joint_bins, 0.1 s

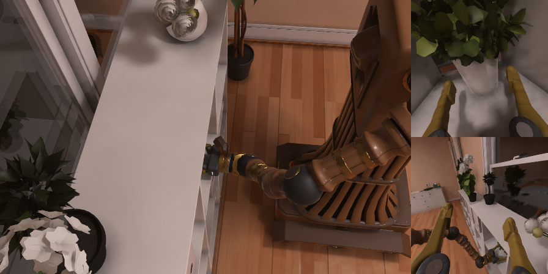R joints 129 48 78 133 30 16 112, 385 21 581, 41 91 -7, 84 -41 -36, 100. L joints 56 24 64 66 -48 66 143, 613 174 49, 100 -9 -1, -9 -100 0, 100. Torso joints 313. Camera 416 760 1141, 10 -51 -85, -99 -13 -4

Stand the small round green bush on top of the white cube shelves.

128 128 128 128 128 128 128 255 128 124 128 119 128 123 131 255 128
